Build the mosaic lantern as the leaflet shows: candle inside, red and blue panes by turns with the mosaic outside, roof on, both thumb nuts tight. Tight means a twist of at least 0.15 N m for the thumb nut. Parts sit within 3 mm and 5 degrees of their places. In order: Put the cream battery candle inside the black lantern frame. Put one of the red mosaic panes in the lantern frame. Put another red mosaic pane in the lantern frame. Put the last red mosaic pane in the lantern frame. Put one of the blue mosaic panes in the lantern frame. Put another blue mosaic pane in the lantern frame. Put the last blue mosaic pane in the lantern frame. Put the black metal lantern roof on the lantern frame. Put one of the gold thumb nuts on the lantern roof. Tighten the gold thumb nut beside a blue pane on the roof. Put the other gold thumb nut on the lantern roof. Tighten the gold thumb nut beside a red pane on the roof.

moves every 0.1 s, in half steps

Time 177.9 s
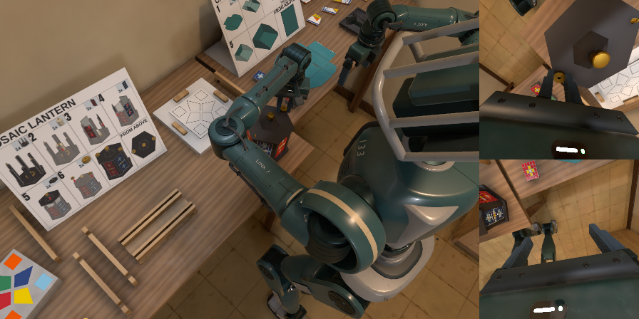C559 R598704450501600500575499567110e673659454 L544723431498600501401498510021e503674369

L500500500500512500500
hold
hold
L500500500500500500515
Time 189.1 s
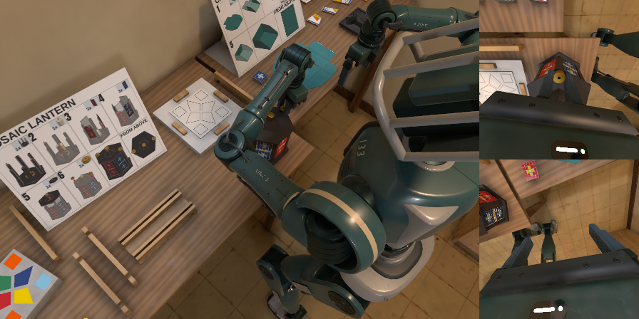C559 R598704450501600500575499567110e673659454 L547723428501600499550499414021e507688368

L500500500500578500500
L500500500500578502500
L500500500500578502500
L500500500500578500500
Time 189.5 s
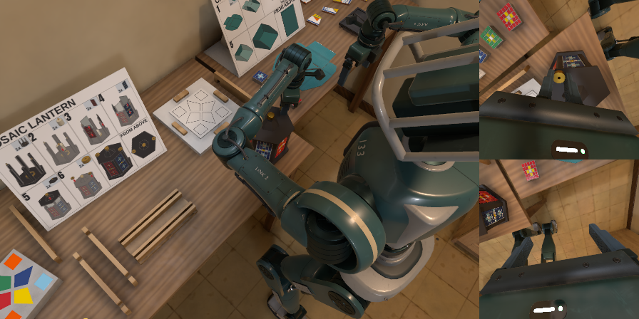C559 R598704450501600500575499567110e673659454 L546723428500600499493499400021e506685369

L500500500500578500500
L500500500500576500500
L500500500500578500500
L500500500500578500500
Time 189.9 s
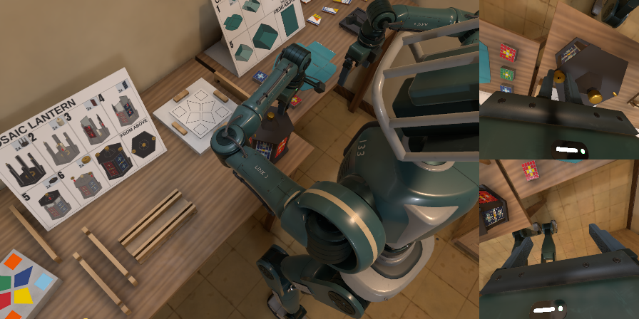C559 R598704450501600500575499567110e673659454 L545723429499600499438499422021e505683369

L500500500500578500500
L500500500500578500500
L500500500500578500500
L500500500500578500500
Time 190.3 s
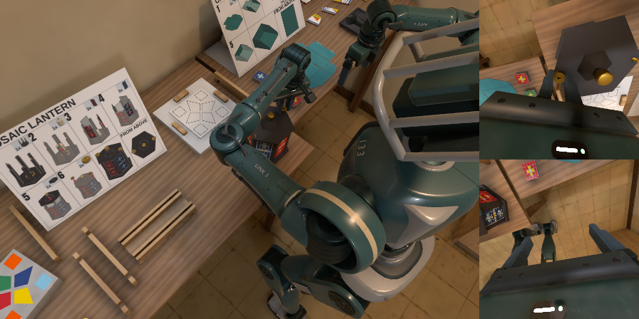C559 R598704450501600500575499567110e673659454 L544723430499600500404499471021e504680369

L500500500500576500500
L500500500500562500500
L500500500500532500500
hold
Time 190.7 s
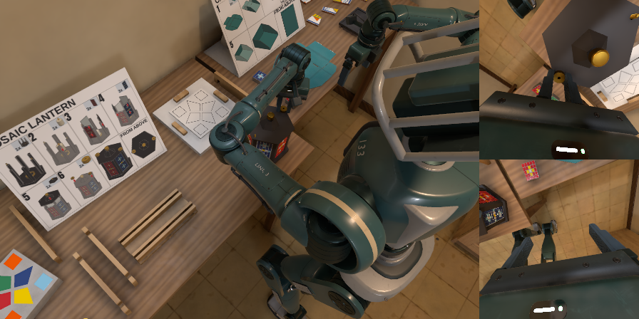C559 R598704450501600500575499567110e673659454 L544723431499600500401499514021e504679369

hold
L500500500500500500514
L500500500500500500512
hold
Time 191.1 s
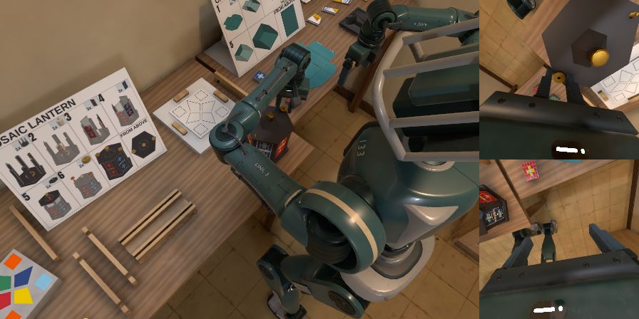C559 R598704450501600500575499567110e673659454 L544723431499600500401499514031e504679369

hold
hold
hold
L500500500500478500500
L500500500500430500500
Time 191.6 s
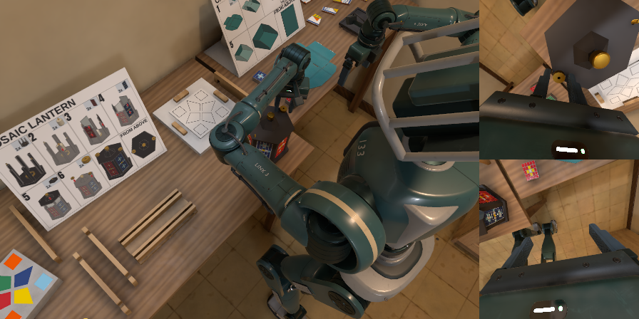C559 R598704450501600500575499567110e673659454 L544723431499600500400499499033e504679369

L500500500500396500500
L502500500500386500500
L500500500500382500500
L500500500500382500500
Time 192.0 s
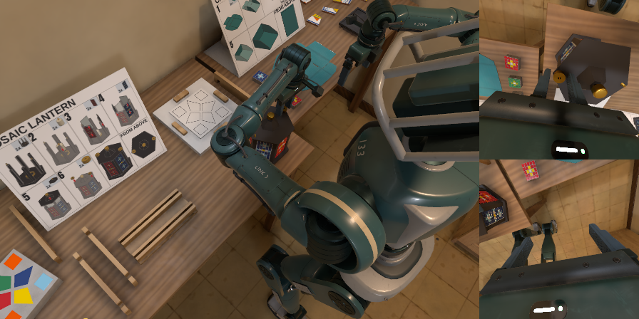C559 R598704450501600500575499567110e673659454 L545723429499600499437499422033e505683369

L500500500500384500500
L500500500500384500500
L500500500500382500500
L500500500500382500500
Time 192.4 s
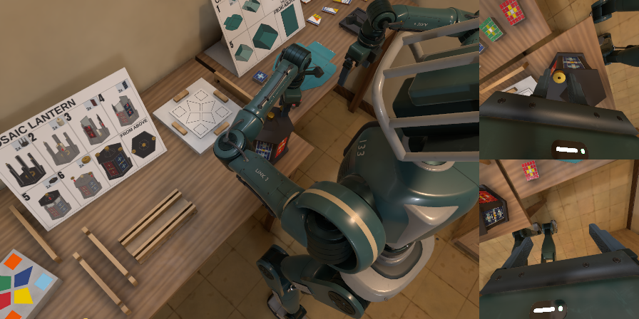C559 R598704450501600500575499567110e673659454 L546723428500600499521499402033e507687368

L500500500500384500500
L500502500500384500500
L500500500500384500500
L500500500500382500500
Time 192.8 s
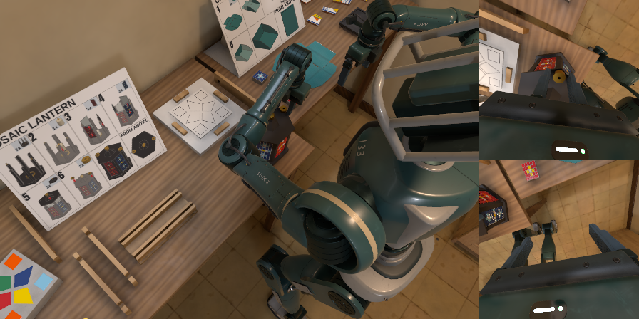C559 R598704450501600500575499567110e673659454 L549723428501600500589499455033e510693369

L500500500500406500500
L500500500500452500500
hold
hold
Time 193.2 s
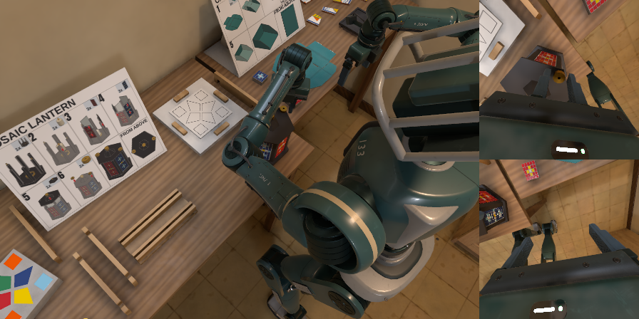C559 R598704450501600500575499567110e673659454 L549723429501600500599499487033e513695369

hold
hold
L500500500500500500494
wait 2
L500500500500500500494
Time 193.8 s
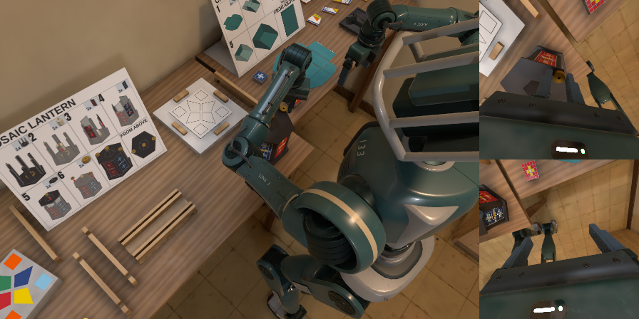C559 R598704450501600500575499567110e673659454 L549723429501600500599499486027e513695369

hold
L500500500500500500494
hold
hold
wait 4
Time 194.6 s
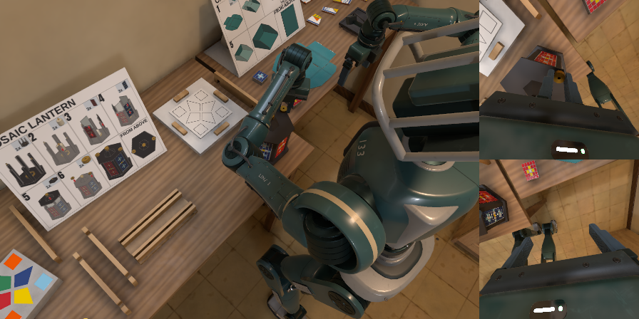C559 R598704450501600500575499567110e673659454 L549723429501600500599499486021e513695369

L500500500500516500500
L500500500500546500500
L500500500500570500500
L500500500500578500500
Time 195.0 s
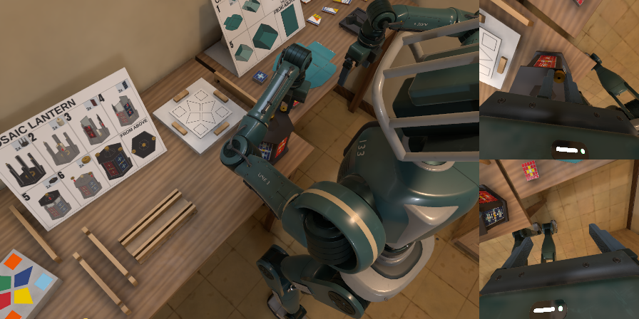C559 R598704450501600500575499567110e673659454 L549723428501600500590499456021e511693369

L500500500500578500500
L500500500500576500500
L500500500500576500500
L500500500500578502500
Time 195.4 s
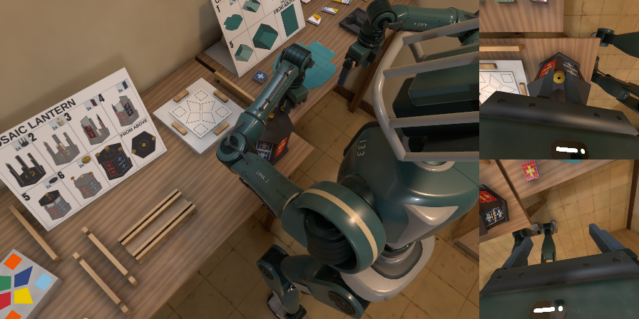C559 R598704450501600500575499567110e673659454 L547723428501600499550499414021e509690368

L500500500500578502500
L500500500500578500500
L500500500500578500500
L500500500500578500500
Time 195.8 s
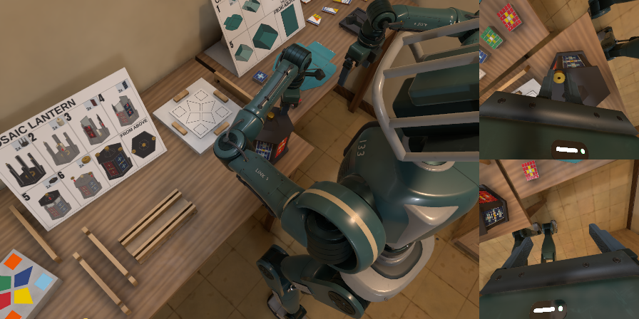C559 R598704450501600500575499567110e673659454 L546723428500600499492499400021e507687369

L500500500500578500500
L500500500500578500500
L500500500500578500500
L500500500500578500500
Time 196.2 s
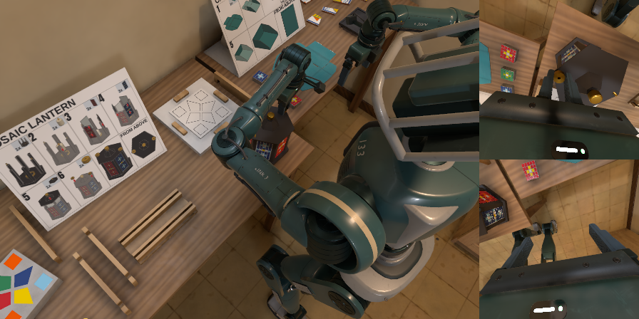C559 R598704450501600500575499567110e673659454 L545723429499600499437499422021e506684368

L500500500500576500500
L500500500500576500500
L500500500500578500500
L500500500500578500500
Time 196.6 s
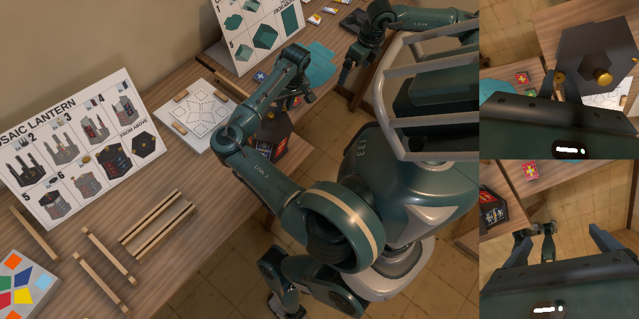C559 R598704450501600500575499567110e673659454 L544723430499600500404499470021e505682369

L500500500500578500500
L500500500500562500500
L500500500500532500500
hold
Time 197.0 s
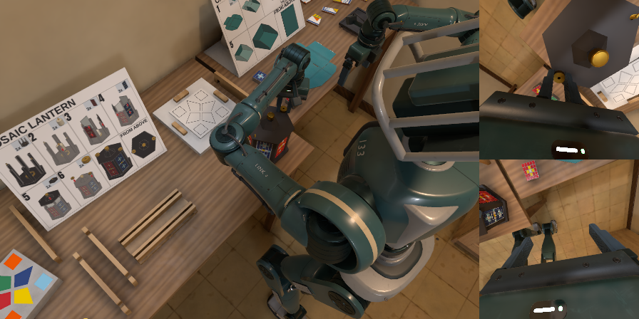C559 R598704450501600500575499567110e673659454 L544723431499600500401499514021e504681369

hold
L500500500500500500514
L500500500500500500512
hold
